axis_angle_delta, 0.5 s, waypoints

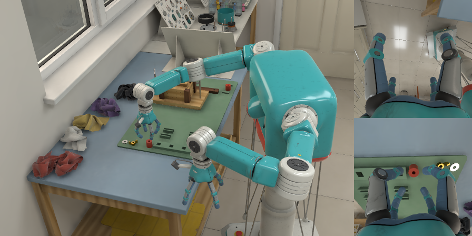R 582 -133 81, 0 0 -100, 38 -93 0, 55, tips 0 -34 123, 34 0 123, 0 34 123, -34 0 123. L 384 397 217, 0 0 -100, 51 -86 0, 126, tips 0 73 123, 73 0 123, 0 -73 123, -73 0 123. Base. Camera 460 1419 1224, -1 -82 -57, -100 5 -6

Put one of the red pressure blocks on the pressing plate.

right position: 0.2 0.0 -2.4; rotation: 0.32 -0.91 -0.26 0.1; thumb: 0.0 0.0 0.0; index: 0.0 0.0 0.0; middle: 0.0 0.1 0.0
left position: 0.0 0.0 0.0
base: 0.0 0.0 0.0
